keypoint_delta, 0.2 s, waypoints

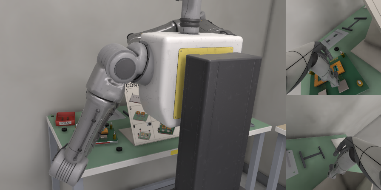R 16 372 1412, 0 100 0, 45 0 89, 18, tips 16 26 122, 17 74 124, 7 47 80, -11 44 71. L -170 531 1186, 10 99 6, 25 3 -97, 29, tips 15 -19 122, 17 -82 123, 7 -47 80, -11 -43 71. Base. Camera 589, 1 30 96, 100 -4 0

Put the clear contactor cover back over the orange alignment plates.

R500500500497500494503500506t499494507i499510508m500500500r500500499 L500500500501500495499500504t500500500i500500500m500500500r500499500 B500500500
